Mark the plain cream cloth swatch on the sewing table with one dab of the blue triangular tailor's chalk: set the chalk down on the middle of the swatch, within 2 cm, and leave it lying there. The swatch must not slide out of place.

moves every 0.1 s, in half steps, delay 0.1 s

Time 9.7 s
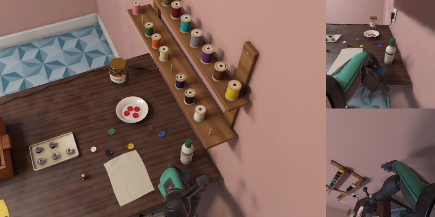C555 R538672274486509599599504514096t515488623i521606624m504606625r487607622l472604602e488707155 L524733354548579538562500422020t517478607i517430608m506456567r490459559l479459554e435710295

Lt500498499i501504499m500500499r500499499
L479494498498494500500m500500501l500500501
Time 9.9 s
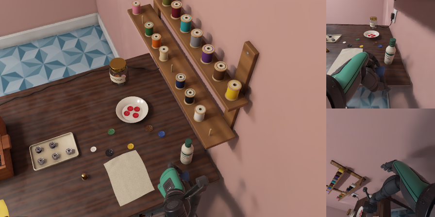C555 R538672274486509599599504514096t515488623i521606624m504606625r487607622l472604602e488707155 L524733354548579539562501422020t517478607i517431608m506455566r490458559l478459553e435710295

L444488496496488501500t499498499r500500501
L414482500496482503500i500504498m500500501
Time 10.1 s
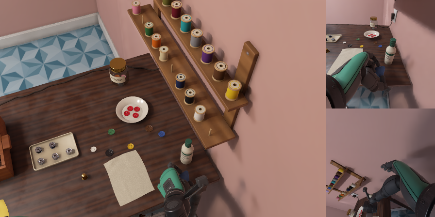C555 R538672274486509599599504514096t515488623i521606624m504606625r487607622l472604602e488707155 L522732354547579539563500423020t517478607i517430608m506456565r490458558l478459553e434710295

L396482508496478503500t499497499i500505498e439496487
L388488513497476505500m500500499r500500499l501500499e437492488
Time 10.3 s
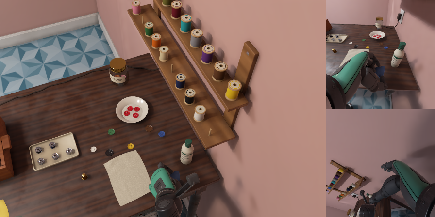C555 R538672274486509599599504514096t515488623i521606624m504606625r487607622l472604602e488707155 L514731353545580541568500426020t517478607i517430608m506456566r490458559l478459554e429710293

L387498517497476505500t500496498i501506497m500500498e436490484
L395512518497476505500t500495498i501507497m500500497r500499498l500499498e443490480
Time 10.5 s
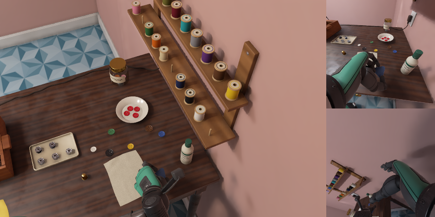C555 R538672274486509599599504514096t515488623i521606624m504606625r487607622l472604602e488707155 L502729355540581543574499432020t517478607i517430608m506456566r490458559l478459554e423709292

L408526519497478505500t500494498r500499498
L430540515496482503500i501508497m500499498
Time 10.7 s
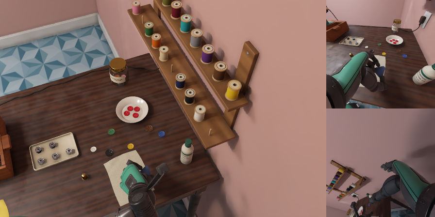C555 R538672274486509599599504514096t515488623i521606624m504606625r487607622l472604602e488707155 L491730357536582545579500439020t517478607i517431608m506456565r490458558l479459553e416708290

L451550511498488502500t500495498i501507498l500500499
L472550505i501506498
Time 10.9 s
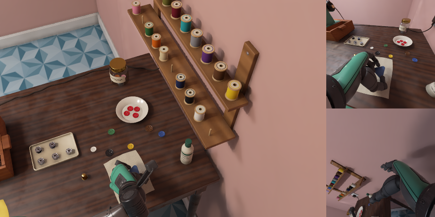C555 R538672274486509599599504514096t515488623i521606624m504606625r487607622l472604602e488707155 L483734359532583546583500444020t517478607i517431608m506455563r490457557l478458552e412707288

L489542504t500497498i501504498m500500501
L496528503t500498499m500501502r500500501l501501501
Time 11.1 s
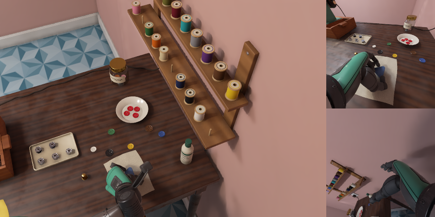C555 R538672274486509599599504514096t515488623i521606624m504606625r487607622l472604602e488707155 L480739359530583547584500446020t517478607i517431608m506455563r490457556l478458551e411706286

L500516500m500501503r500501502l501501502
L500508500i500504499
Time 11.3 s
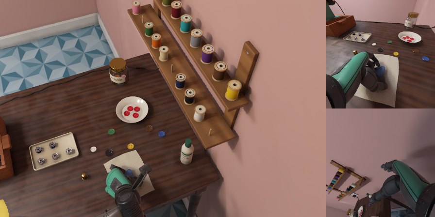C555 R538672274486509599599504514096t515488623i521606624m504606625r487607622l472604602e488707155 L479743360530583547584500446020t517478607i517430608m506455564r490457557l478458551e410706285

hold
hold
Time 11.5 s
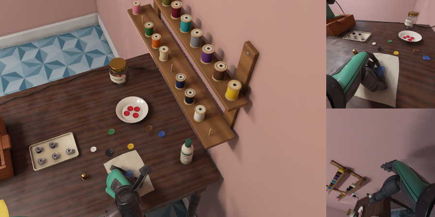C555 R538672274486509599599504514096t515488623i521606624m504606625r487607622l472604602e488707155 L479744360530583547584500446020t517478607i517430608m506456565r490458558l479459553e410706285

Lm500500501r500500501l500500501
Lt500499499i501502499
